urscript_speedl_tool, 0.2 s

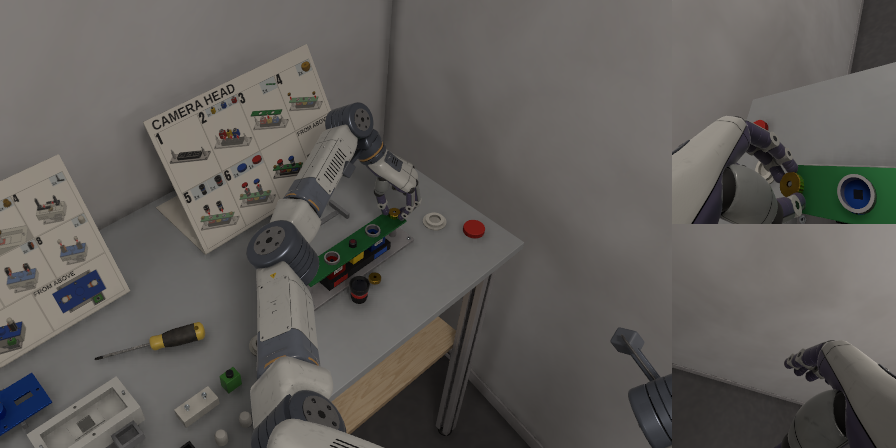R 438 823 398, 0 100 0, 95 0 30, 96, tips 15 -12 123, 21 106 124, 4 106 125, -13 107 122, -28 104 102. L 126 1017 1030, 0 100 1, -97 0 26, 18, tips 17 -29 125, 24 -63 125, 6 -62 125, -10 -43 56, -22 -42 51. Base. Camera 1097, 0 72 70, 100 0 0

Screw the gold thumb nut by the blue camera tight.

speedl(in_tool([0.000, 0.000, 0.000, 0.00, 0.00, 0.00]), a=5) # right
rq_move(0) # right
set_thumb([0.000, 0.000, 0.000]) # right
set_index([0.000, 0.000, 0.000]) # right
set_middle([0.000, 0.000, 0.000]) # right
set_ring([0.000, 0.000, 0.000]) # right
set_little([0.000, 0.000, 0.000]) # right
speedl(in_tool([0.000, 0.000, 0.000, 0.01, 0.01, 0.00]), a=5) # left
rq_move(247) # left
set_thumb([0.000, 0.000, 0.000]) # left
set_index([0.000, 0.000, 0.000]) # left
set_middle([0.000, 0.000, 0.000]) # left
set_ring([0.000, 0.000, 0.000]) # left
set_little([0.000, 0.000, 0.000]) # left
set_base([0.000, 0.000, 0.00])
